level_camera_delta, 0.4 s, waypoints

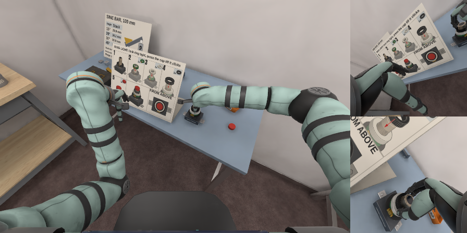R 101 516 453, -1 100 0, 21 0 98, 36, tips 13 14 104, 19 63 106, 3 62 105. L -195 397 340, 0 100 0, 0 0 -100, 81, tips 13 10 103, 18 -89 104, 3 -90 105. Base. Head 0 50. Camera 1462, 0 79 61, 100 0 0

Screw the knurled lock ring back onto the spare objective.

R499499499500551499485t504524494i498483495m501491497 L500500500500500500500 B500500500
